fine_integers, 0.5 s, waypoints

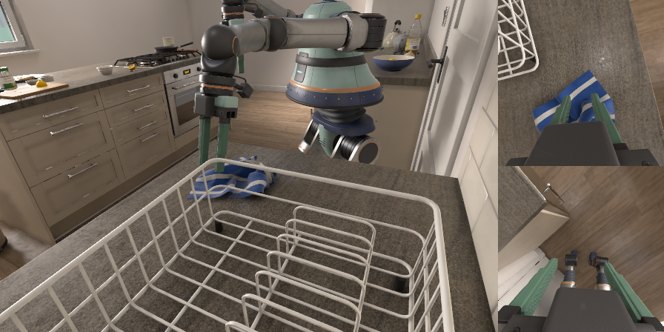R 404 74 1093, 0 0 -100, 0 -100 0, 80. L 581 477 973, 22 16 -96, 58 -82 -1, 35. Camera 650 995 1236, -24 -85 -47, -95 30 -5
40411,7388,109282,-31407,10,-19,8000,58065,47721,97327,-28827,-9150,-3989,3464

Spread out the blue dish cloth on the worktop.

40417,7396,109272,-31412,10,-5,8000,60321,47774,94326,-28638,-9527,-4340,3464
